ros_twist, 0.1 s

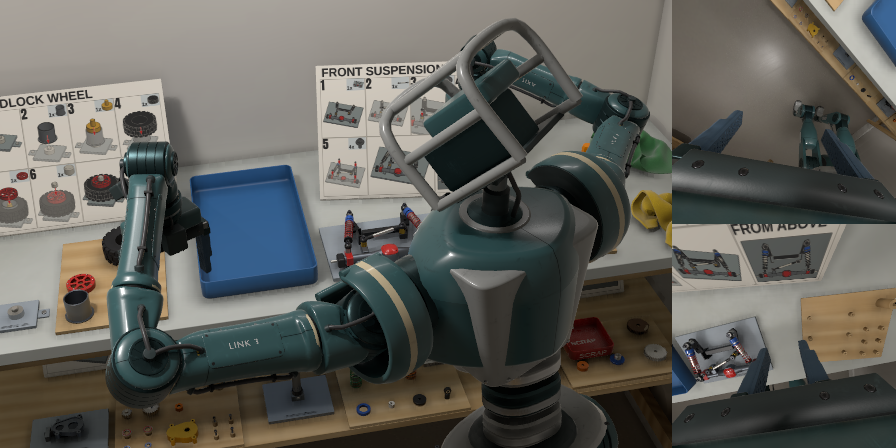R 460 -394 190, 1 0 -100, -48 -88 -1, 40. L 339 372 308, 0 0 -100, 0 -100 0, 110. Base. Camera -733 849 1213, 65 -49 -58, -61 -79 -3

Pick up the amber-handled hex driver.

right_twist: {linear: {x: -0.117, y: -0.209, z: 0.042}, angular: {x: 0.00, y: -0.03, z: -0.12}}
right_gripper: {position: 0.040}
left_twist: {linear: {x: 0.000, y: 0.000, z: 0.000}, angular: {x: 0.00, y: 0.00, z: 0.00}}
left_gripper: {position: 0.110}
cmd_vel: {linear: {x: 0.000, y: 0.000}, angular: {z: 0.00}}
